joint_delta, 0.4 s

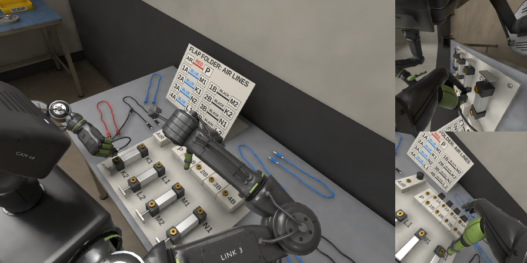R joints 94 37 -70 127 68 -104 82, 414 -100 250, 0 0 -100, 100 0 0, 96, tips 15 -12 123, 21 106 124, 4 106 125, -13 107 122, -28 104 102. L joints 105 96 -126 132 -50 38 52, 321 220 96, 61 -36 -71, 47 88 -4, 2, tips 15 -34 124, 16 -57 126, 7 -46 63, -10 -43 56, -22 -42 51. Torso joints 407. Base. Camera 15 -362 826, 58 40 -71, 61 -79 6

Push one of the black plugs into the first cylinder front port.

L500500500500500500500498t501486496i502516494m500500500r500501500l501500500
